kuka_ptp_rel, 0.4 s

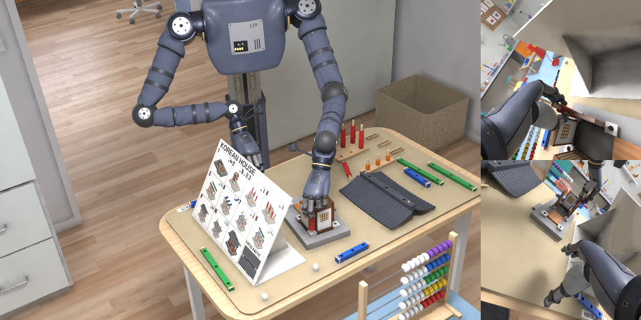R joints 32 35 -89 123 -4 -78 75, 333 -45 102, 0 0 -100, 96 29 0, 96, tips 15 -12 123, 21 106 124, 4 106 125, -13 107 122, -28 104 102. L joints 41 9 -34 61 34 -55 -11, 671 84 132, 2 -1 -100, -85 53 -2, 12, tips 16 -34 124, 24 -61 125, 6 -61 125, -10 -42 57, -22 -42 52. Torso joints 821. Base. Camera 2047 -252 1263, -83 8 -55, 15 98 -9

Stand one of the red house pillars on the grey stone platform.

L: PTP_REL {A1 -0.21, A2 -0.08, A3 -0.05, A4 -0.22, A5 -0.08, A6 0.38, A7 -0.07}
L: GRIP(0.0)
